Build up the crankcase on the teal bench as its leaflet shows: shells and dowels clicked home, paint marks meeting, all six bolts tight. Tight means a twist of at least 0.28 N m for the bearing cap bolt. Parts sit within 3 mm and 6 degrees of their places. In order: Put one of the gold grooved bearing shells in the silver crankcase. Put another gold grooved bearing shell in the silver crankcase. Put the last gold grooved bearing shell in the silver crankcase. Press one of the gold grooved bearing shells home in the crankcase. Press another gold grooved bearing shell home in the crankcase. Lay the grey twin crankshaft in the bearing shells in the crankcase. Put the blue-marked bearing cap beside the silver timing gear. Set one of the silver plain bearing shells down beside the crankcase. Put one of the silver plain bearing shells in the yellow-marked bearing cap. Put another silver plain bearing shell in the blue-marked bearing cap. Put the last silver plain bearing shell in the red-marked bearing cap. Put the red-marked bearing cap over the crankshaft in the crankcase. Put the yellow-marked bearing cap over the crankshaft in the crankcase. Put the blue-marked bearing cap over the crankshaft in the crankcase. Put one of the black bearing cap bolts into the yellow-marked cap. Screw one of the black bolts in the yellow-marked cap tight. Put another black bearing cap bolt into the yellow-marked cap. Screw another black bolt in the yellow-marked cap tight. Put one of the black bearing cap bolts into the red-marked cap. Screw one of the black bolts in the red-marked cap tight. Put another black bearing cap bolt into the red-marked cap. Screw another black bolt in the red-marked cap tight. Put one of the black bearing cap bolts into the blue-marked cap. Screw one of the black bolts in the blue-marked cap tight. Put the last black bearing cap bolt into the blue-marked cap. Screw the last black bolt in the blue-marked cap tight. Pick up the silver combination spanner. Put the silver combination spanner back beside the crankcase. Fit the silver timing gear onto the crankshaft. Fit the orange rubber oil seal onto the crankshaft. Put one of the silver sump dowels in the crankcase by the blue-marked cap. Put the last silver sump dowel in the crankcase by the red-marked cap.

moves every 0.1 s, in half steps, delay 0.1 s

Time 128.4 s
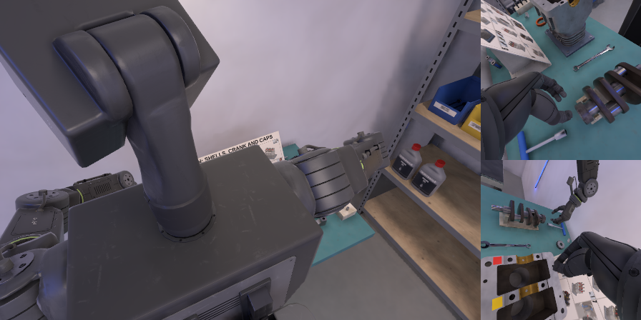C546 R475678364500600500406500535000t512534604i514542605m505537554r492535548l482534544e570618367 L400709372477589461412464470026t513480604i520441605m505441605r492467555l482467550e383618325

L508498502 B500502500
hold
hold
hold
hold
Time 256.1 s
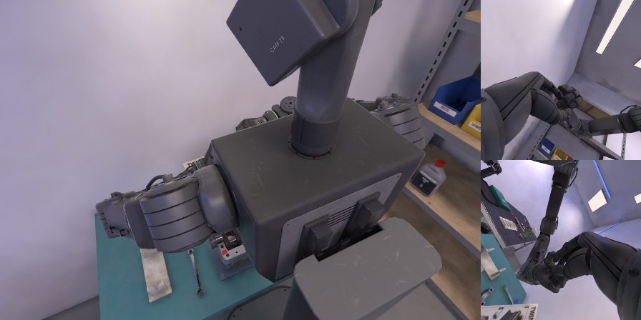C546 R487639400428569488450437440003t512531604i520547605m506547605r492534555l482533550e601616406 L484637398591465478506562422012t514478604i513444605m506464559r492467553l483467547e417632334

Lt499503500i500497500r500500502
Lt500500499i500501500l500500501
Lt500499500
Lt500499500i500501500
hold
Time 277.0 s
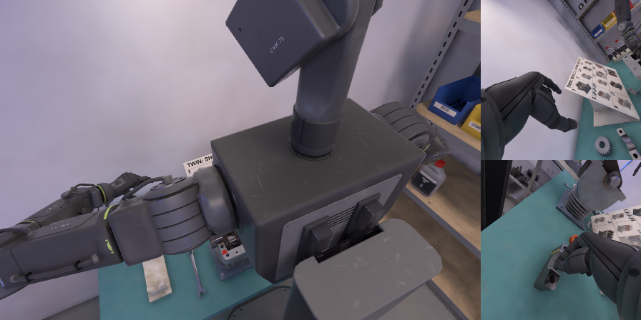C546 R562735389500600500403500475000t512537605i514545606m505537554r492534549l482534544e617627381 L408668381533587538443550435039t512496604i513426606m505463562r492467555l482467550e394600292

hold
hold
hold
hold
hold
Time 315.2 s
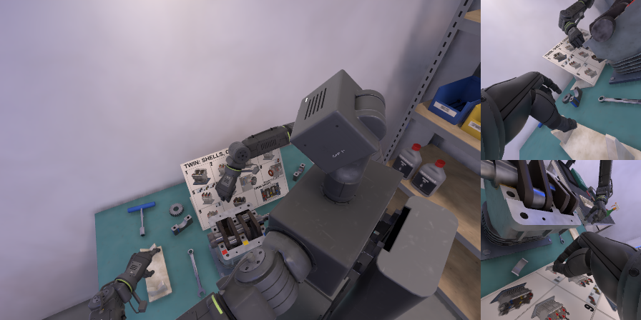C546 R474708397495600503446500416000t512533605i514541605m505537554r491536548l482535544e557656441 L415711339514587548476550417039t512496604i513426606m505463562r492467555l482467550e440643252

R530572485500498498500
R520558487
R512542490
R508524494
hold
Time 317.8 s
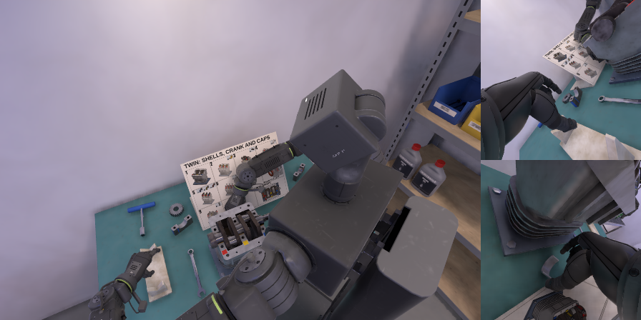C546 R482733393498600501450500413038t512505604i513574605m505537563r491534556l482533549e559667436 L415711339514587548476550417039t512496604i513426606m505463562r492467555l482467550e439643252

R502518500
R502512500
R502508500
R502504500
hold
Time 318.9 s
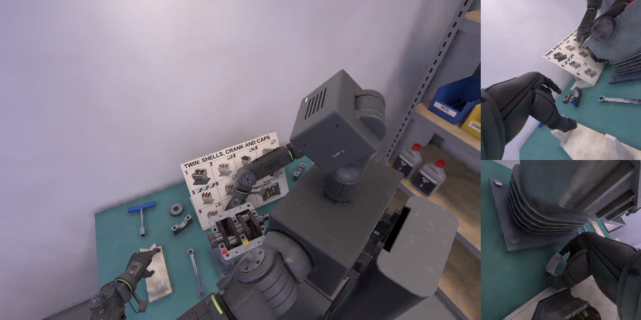C546 R482738393498600501450500413027t512512604i513566605m505537563r491534556l482533549e559669435 L415711339514587548476550417039t512496604i513426606m505463562r492467555l482467550e439643252

Rt501504499i501495499m500500498r500500499
Rt501509499i501490499m500500497r500500497l501500498
Rt501511499i501489499
Rt501513498i501488498m500500497
Rt500514498i501487498r500500498l500500498
Rm500500497r500500498
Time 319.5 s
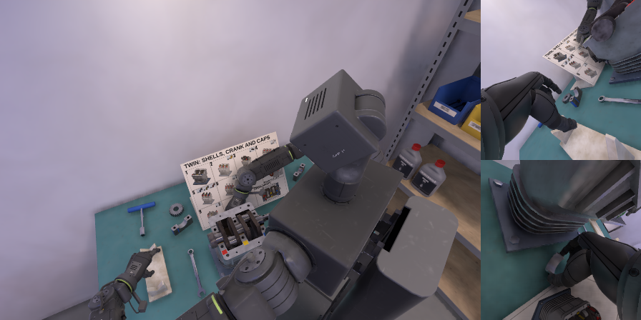C546 R482738393498600501450500413024t513513604i513564605m505537559r491534553l482533547e559669435 L415711339514587548476550417039t512496604i513426606m505463562r492467555l482467550e439643252

Rr500500498l500500498
hold
Rt501513498m500500498r500500498l500501498
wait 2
Ri501487497m500500498r500501498l500501499
hold
R502498500
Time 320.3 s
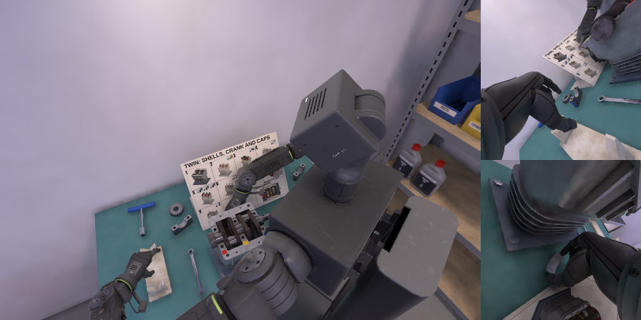C546 R482738393498600501450500413024t512514604i512564606m505537555r492534549l482535544e559669435 L415711339514587548476550417039t512496604i513426606m505463562r492467555l482467550e439643252

R504484502
R506466506500502502500
R518442515500504502500m500501499r500501499l500500499e525466525
R533426523500506502500
R555430530500506502500
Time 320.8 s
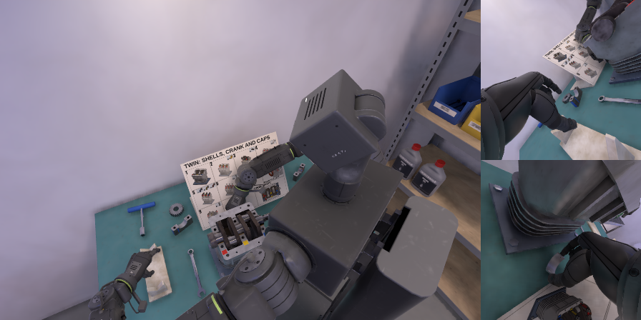C546 R483733394497600502449500414024t512514604i512563605m505537553r492535548l482535543e560667437 L415711339514587548476550417039t512496604i513426606m505463562r492467555l482467550e440643252

R575444536500506502500
R591458539498506500500
R597466541498506498500
R599468543498506498500
R599468543500506498500
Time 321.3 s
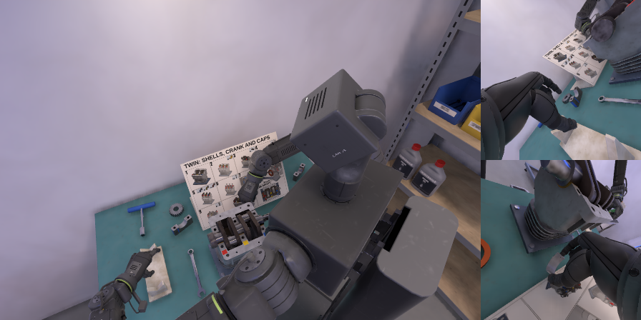C546 R497722401496600502445500416024t512514604i512563605m505538552r492536547l481535542e577657442 L415711339514587548476550417039t512496604i513426606m505463562r492467555l482467550e439643252

R599470543500506500500
R601472543
R601476545
R601480549498502498500
R599484549
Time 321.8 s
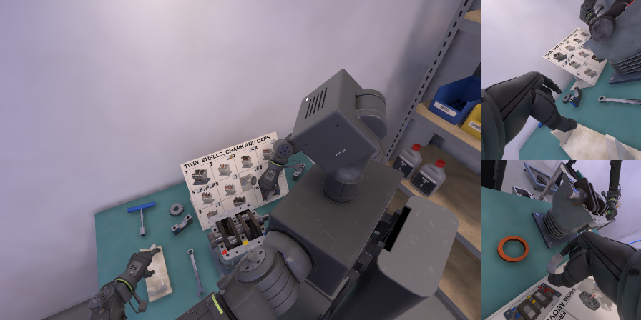C546 R515716410496600502442499418024t512514604i512563605m505538552r492536547l481535542e598646441 L415711339514587548476550417039t512496604i513426606m505463562r492467555l482467550e439643252

R600486551
R598488551
R598490551500500496500
R596490553
R594492557
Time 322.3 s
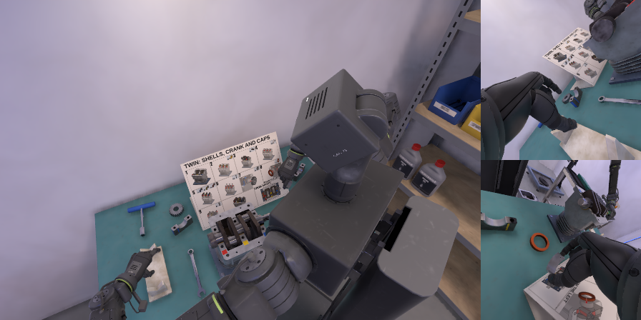C546 R537713421497600501442499419024t512514604i512563605m505538552r492536547l481535542e614633436 L415711339514587548476550417039t512496604i513426606m505463562r492467555l482467550e439643252

R580498570
R564506582
R547514595498498498500
R535518601
R529526601500496500500
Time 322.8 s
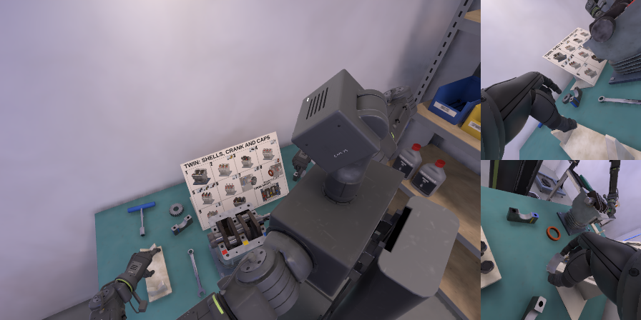C546 R552712434498600501442500419024t512514604i512563605m505538552r492536547l481535542e620627432 L415710339514587548476550417039t512496604i513426606m505463562r492467555l482467550e439643252

R523532597
R514544580
R506552560
R499552540
R497542526
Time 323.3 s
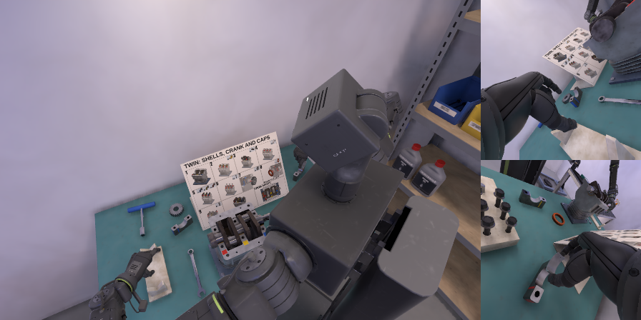C546 R557720455497600500443498418024t512514604i512563605m505538552r492536547l481535542e614634436 L415710339514587548476550417039t512496604i513426606m505463562r492467555l482467550e439643252

R496526514
hold
R500504500
hold
hold
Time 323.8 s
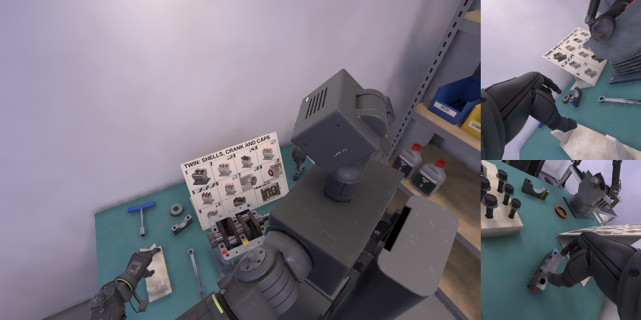C546 R556726459498600501443499418024t512514604i512563605m505538552r492536547l481535542e610639438 L415710339514587548476550417039t512496604i513426606m505463562r492467555l482467550e439643252

hold
hold
hold
R500498498
hold
hold
R500500498
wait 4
R502500498500498500500
R500504496
R500508496500498498500
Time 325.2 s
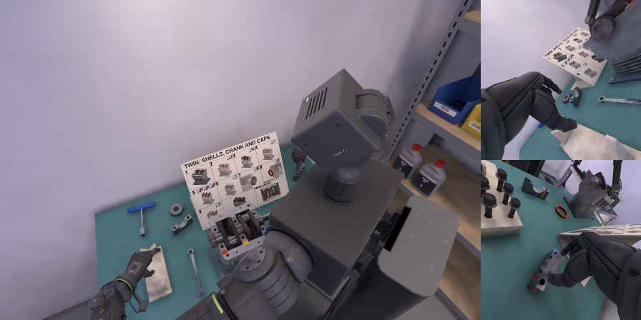C546 R556726458498600501444499417024t512514604i512563605m505538552r492536547l481535542e610639438 L415711339514587548476550417039t512496604i513426606m505463562r492467555l482467550e439643252

R500512496500498498500
R500512496500498498500
R500514496
R500512498e490504506
R500510498
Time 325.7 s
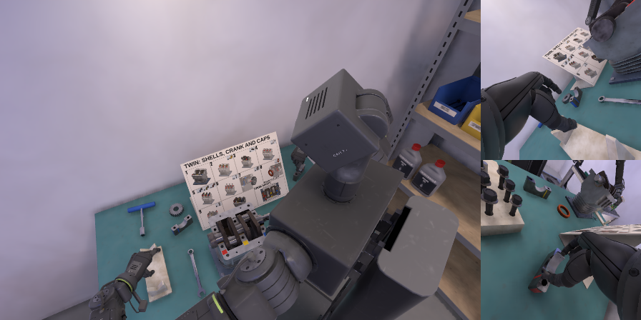C546 R556729458499600500445500417024t512514604i512563605m505538552r492536547l481535542e609641438 L415711339514587548476550417039t512496604i513426606m505463562r492467555l482467550e439643252

R500508500
R502506498
hold
hold
hold
Rt500507499i501494499
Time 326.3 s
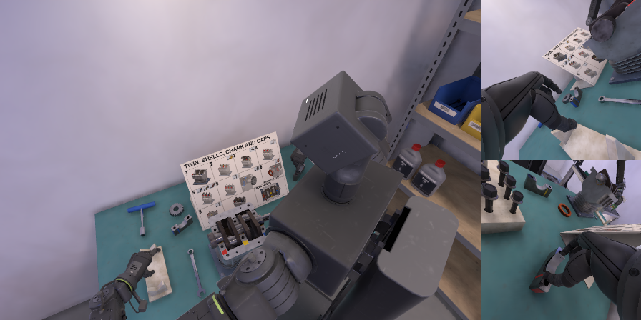C546 R555730458499600500445500417024t512514604i512563605m505538552r492536547l481535542e608641439 L415710339514587548476550417039t512496604i513426606m505463562r492467555l482467550e440643252

Rt500501500i501500500
Rt500499500i500501500
Rt500499500i500502500
Rt500498500i500502500
Rt500498500i500503500
Rt500497500i500504500
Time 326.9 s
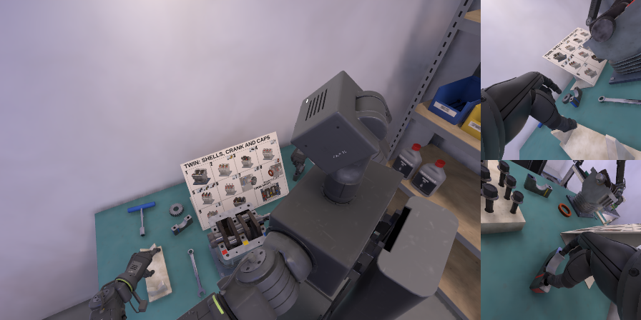C546 R556731458499600500445500417027t512511604i512565605m505538552r492536547l481535542e608641439 L415711339514587548476550417039t512496604i513426606m505463562r492467555l482467550e440643252

Ri499504500
Rt500499500i499504500
Ri500501500m500500502r500500501l500500501
hold
hold
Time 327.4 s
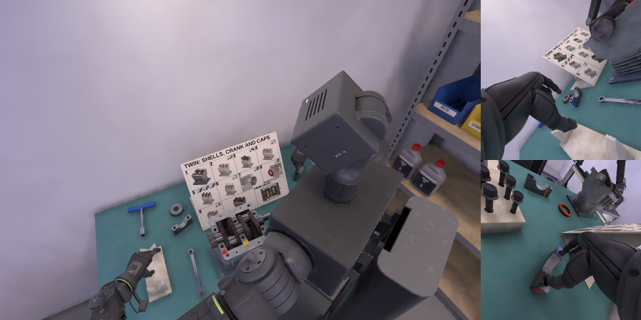C546 R555731458499600500445500417032t512509604i512570605m505538553r492536548l481535543e608641439 L415711339514587548476550417039t512496604i513426606m505463562r492467555l482467550e440643252

hold
Rt501500500
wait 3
R502496498
R502492498500502498500
R508490496m500499501r500500501l501499501
R512490492m500499504r500499504l500499502
R518494487m500499506l501498505
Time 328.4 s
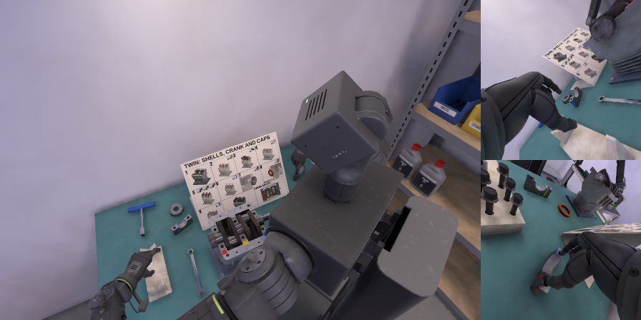C546 R556730457500600501444500417032t513509604i512569605m505537555r492535549l482535544e608640439 L415711339514587548476550417039t512496604i513426606m505463562r492467555l482467550e440643252

R520496485m500500505r500500503
R520498487m500500504r500500503l500500502
R516500488498500500500i501500500r500500502l500500501
R514500492l500500501
R510500494r500500501
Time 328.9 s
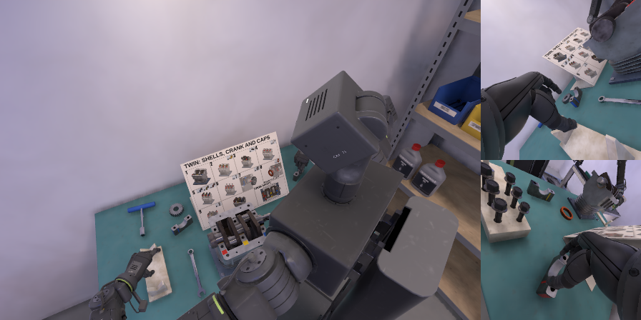C546 R559729455500600500444500417031t513509604i512569605m505537562r492535554l482533548e611638437 L415710339514587548476550417039t512496604i513426606m505463562r492467555l482467550e440643252

Rl500500501
R504500496
Rr500499501
hold
hold
Rt500503500i500497500
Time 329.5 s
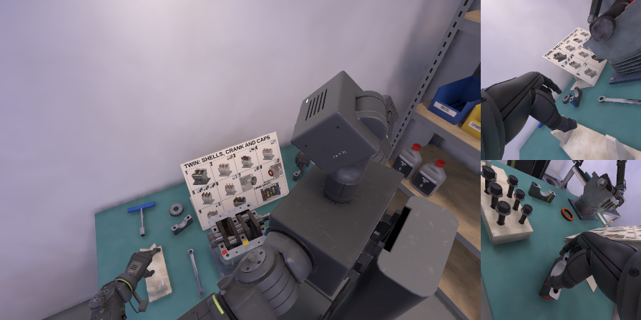C546 R560729454500600500444500417031t513509604i513569605m505537562r492534555l482533550e611638437 L415711339514587548476550417039t512496604i513426606m505463562r492467555l482467550e440643252

R502502498t500505500i500495500
R502506498t500505500i500495500
R500508498t500505500i500496500
R500510500t500504500i500496500
R500510500t500504500i500496500
R502510500t500502500i500498500
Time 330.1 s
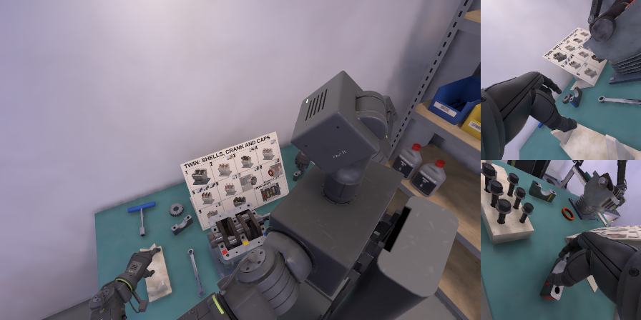C546 R560731454500600500444500417022t513515604i513563605m505537562r492534555l482533550e611639437 L415711339514587548476550417039t512496604i513426606m505463562r492467555l482467550e440643252

R502510500t500507499i500494499m500500499r500500498l501500499
R500508500t500501500i500500501m500500501r499500500l501500501
R498508502t500505500i500496500m500500499r500500499l501500500
R496504502t500498500i500502500m500500501r500500501l500500501
R496502502i500501500
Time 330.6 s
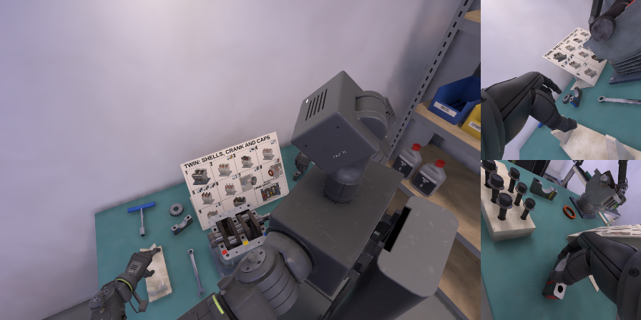C546 R560733455500600500444500417015t513520604i513559605m505536562r491534555l482533550e610640438 L415711339514587548476550417039t512496604i513426606m505463562r492467555l482467550e440643252

R496500502
hold
R498498500
hold
hold
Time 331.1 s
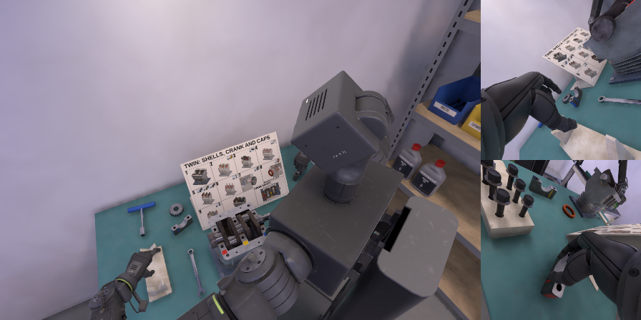C546 R559733455500600500444500417017t513518604i513561605m505536562r492534555l482533550e609641438 L415711339514587548476550417039t512496604i513426606m505463562r492467555l482467550e440643252

hold
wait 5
R504498498
R504496496
R504490496
R504486496
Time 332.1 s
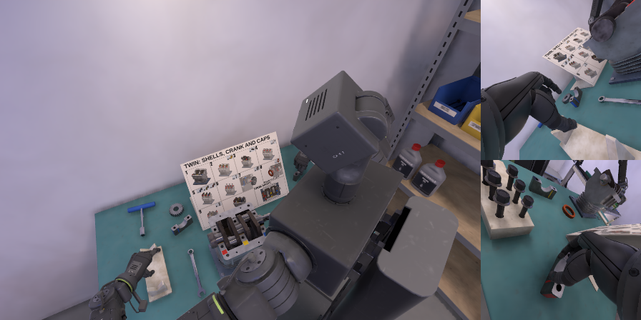C546 R560733455500600500444500417017t513518604i513561605m505536562r492534555l482533550e609640438 L415711339514587548476550417039t512496604i513426606m505463562r492467555l482467550e440643252

R502480498
R500480498
R496482502
R492486504
R488492508
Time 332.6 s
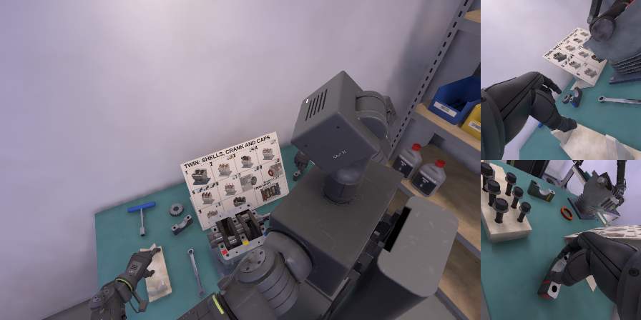C546 R560730455500600500444500417017t513518604i513561605m505536562r492534555l482533550e611639437 L415711339514587548476550417039t512496604i513426606m505463562r492467555l482467550e440643252

R486496508
R486498508
R488500508
R490500506
R494500504
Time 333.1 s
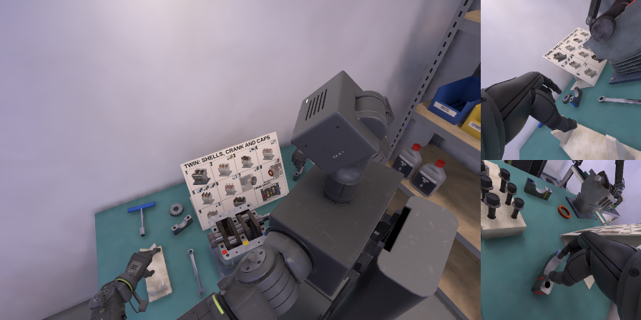C546 R557729457500600500444500417017t513518604i513561605m505536562r492534555l482533550e609640438 L415711339514587548476550417039t512496604i513426606m505463562r492467555l482467550e440643252

hold
hold
R500498498
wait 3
R502500500
R502502500
R500506500
R500506498
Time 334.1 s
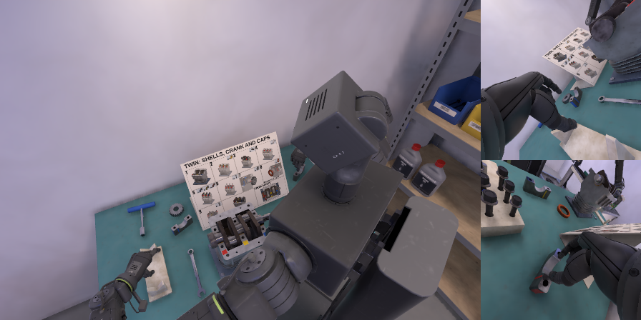C546 R556729458500600500444500417017t513518604i513561605m505536562r492534555l482533550e608640438 L415711339514587548476550417039t512496604i513426606m505463562r492467555l482467550e440643252

R500506498
R502506498
R502506498
R502506498
R502506498
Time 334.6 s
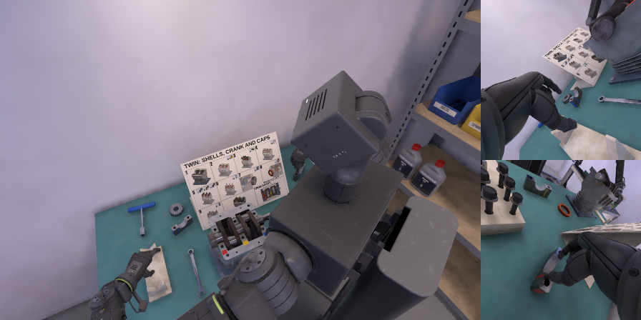C546 R556730458500600500444500417017t513518604i513561605m505536562r492534555l482533550e608641439 L415711339514587548476550417039t512496604i513426606m505463562r492467555l482467550e440643252

R502498498
Ri499500500
R502498500
hold
hold
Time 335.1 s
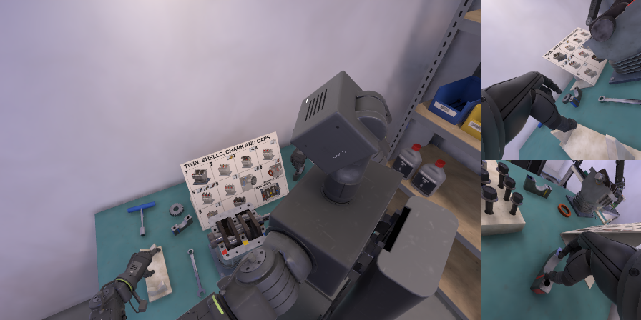C546 R556730458500600500444500417017t513518604i512560605m505536562r492534555l482533550e608641439 L415711339514587548476550417039t512496604i513426606m505463562r492467555l482467550e439643252

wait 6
Rt499504500i500495500
R500498498
R500496498502500500500t500504500i501495500
R502494498t500503500i500495500
R502494500t500503500i500495500
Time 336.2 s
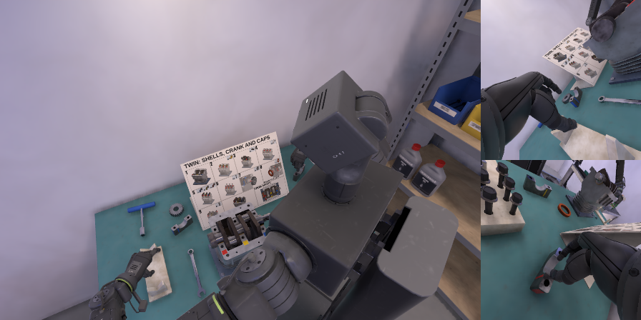C546 R556730458500600500444500417011t512522604i513555605m505536562r492534555l482533550e608641439 L415711339514587548476550417039t512496604i513426606m505463562r492467555l482467550e440643252

Rt500503500i500495500
Rt500503500i501495500
Rt500503500i501495500
Rt500503500i501495500
Rt500504500i500495500
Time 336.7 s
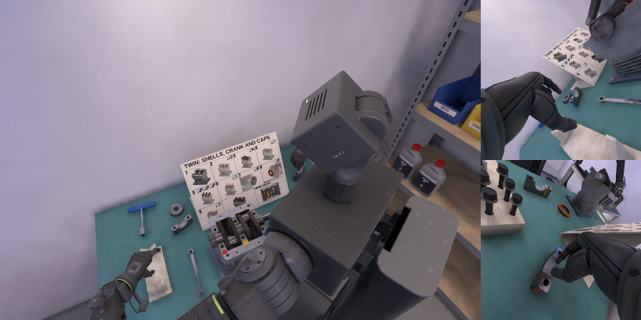C546 R556730458500600501444501417003t513527604i514548606m505536562r492534555l482533550e608641438 L415711339514587548476550417039t512496604i513426606m505463562r492467555l482467550e440643252

Ri500495499
Rt500504500i500496499
Rt500504500
Rt500504500
R502500498t500504500
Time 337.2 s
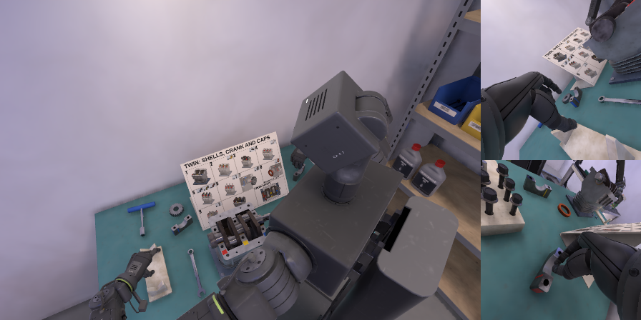C546 R556730458500600501444501417000t513532604i514543605m505536562r492534555l482533550e608641438 L415711339514587548476550417039t512496604i513426606m505463562r492467555l482467550e440643252

R502504498t500505500i500499500
R502508498t500502499i500498499
R500510498t501507497i502492497m500500498r500500498l500500499
R500510500t501508497i502491497m500500497l500500498
R500510500r500500497l501500498
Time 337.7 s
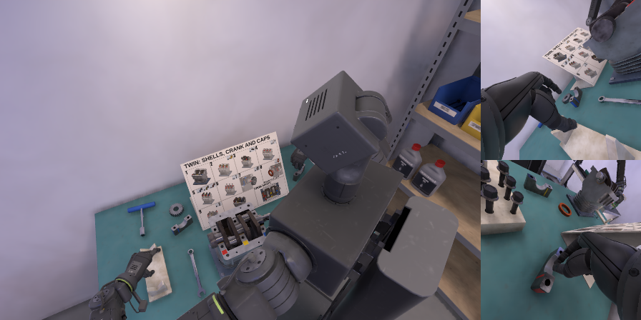C546 R556731458500600500444500417000t513533604i514543605m505537562r492534555l482533550e608641439 L415711339514587548476550417039t512496604i513426606m505463562r492467555l482467550e440643252

R502510500m500500497l501500498
R502510498m500500497r500500498l501500498
R502510498i500492497r500500498l500500498
R500508498m500500497r500500498l500500498
R500508500r500500498l500500498
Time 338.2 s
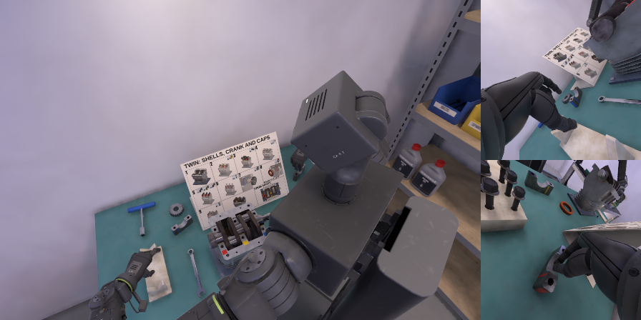C546 R556733458500600500444500417000t512534604i514541605m505537557r492534551l482533546e607643439 L415711339514587548476550417039t512496604i513426606m505463562r492467555l482467550e440643252

R500510500t501509497r500501498l500501498
R502510498m500501499
R502510498m500501499
R502510498r500501499
R502514500
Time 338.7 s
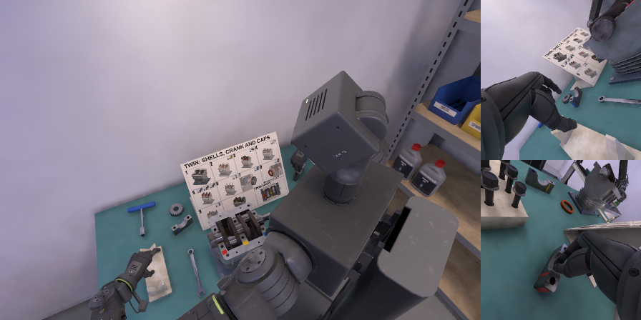C546 R556735458500600501444501417000t511534604i514541605m505537554r492534549l482534544e606644439 L415710339514587548476550417039t512496604i513426606m505463562r492467555l482467550e440643252

R502500500
hold
hold
hold
R502500498
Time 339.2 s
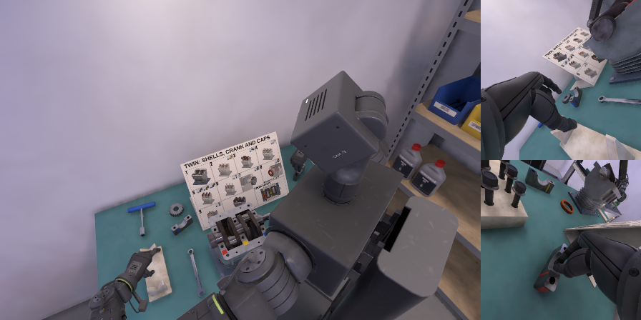C546 R556735458500600501444501417000t511534604i514541605m505538554r492535548l482534544e606644439 L415711339514587548476550417039t512496604i513426606m505463562r492467555l482467550e439643252

hold
R502500498
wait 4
R502492498
R502484498500500502500
R504470498502500506500
R506462494506500512500
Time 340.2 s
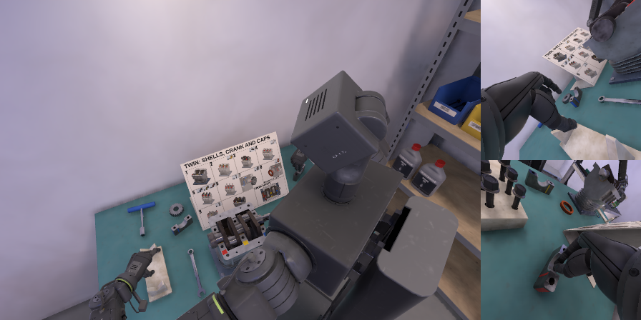C546 R556733458500600501444500417000t511534604i514541605m505538554r492535548l482534544e607643439 L415711339514587548476550417039t512496604i513426606m505463562r492467555l482467550e440643252

R512464492513500518500
R516472488515500524500
R518482487517500526500
R516488488515500524500
R514492490513500520500
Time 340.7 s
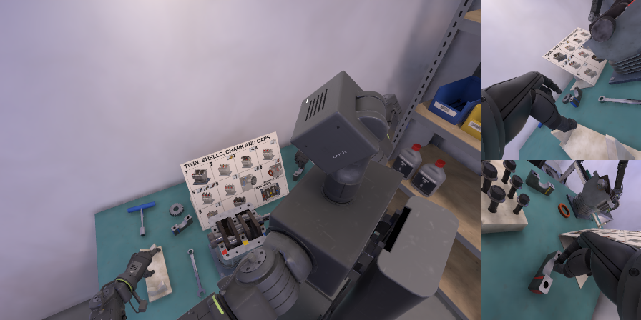C546 R558727456486599510444500417000t511534604i514541605m505538554r492535548l482534544e614636436 L415710339514587548476550417039t512496604i513426606m505463562r492467555l482467550e440643252

R510494492508500514500
hold
R504498498502500504500
hold
hold
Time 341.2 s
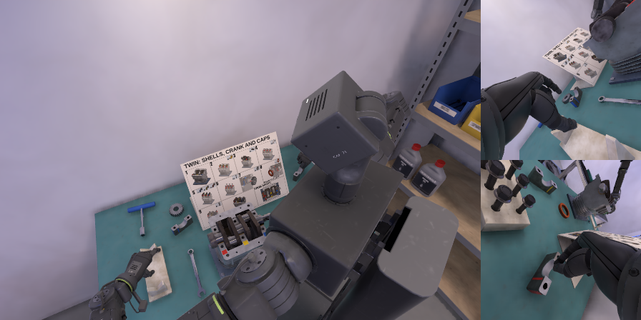C546 R559727455479597515444500417000t511534604i514541605m505538554r492535548l482534544e617632434 L415711339514587548476550417039t512496604i513426606m505463562r492467555l482467550e439643252

hold
R500498498i501493498
Rt501500501i499506502m500500504
Rt499480503i498528503m499505522r500498511l501498503
Rt501452495i500554495m498532540r498513538l501499523
Rt500446488i503561484m498564533r497551547l497523542
Rt501460486i504541484m499565514r497575526l492562531
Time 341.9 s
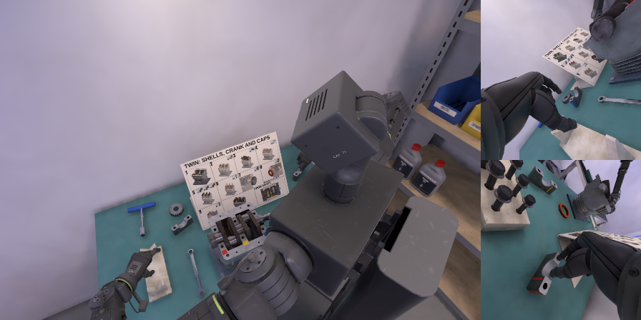C546 R559727455478597515444500417028t511514607i512567608m504543578r492533563l483531551e617632434 L415711339514587548476550417039t512496604i513426606m505463562r492467555l482467550e439643252

Rt500476486i503520488r500564501l491569505
Rt501489491i502508493m500516494l494547485
Rt501494495i502506494m500507496r501510494l500516488
Ri501505495l501505494
Ri501504495m500502499l501504495
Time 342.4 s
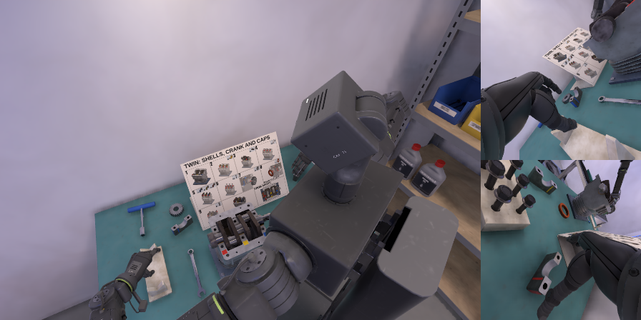C546 R559726455478597515444500417080t513470590i517606595m503608592r490610589l473601575e617632434 L415711339514587548476550417039t512496604i513426606m505463562r492467555l482467550e439643252

Ri500503496l499503496
Ri500502496
hold
Ri500502497l500501499
Ri500501498
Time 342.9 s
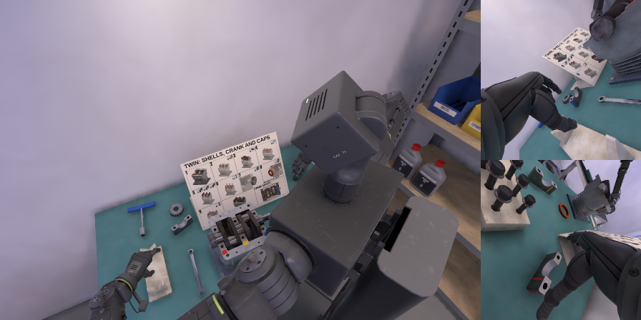C546 R559727455478597515444500417080t513469589i517609591m503611591r490611588l474605570e617632434 L415711339514587548476550417039t512496604i513426606m505463562r492467555l482467550e439643252

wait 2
Ri500499501m500499501l500499501
R500506500t500506505i500493505m500494505r500494505l502495506
R498514500t500510509i500489509m500489509r500489509l502492509
R496524502t500508507i500498501m500499500r500494505l501496504
R492532504t500498498i500500501m500499501r500499501
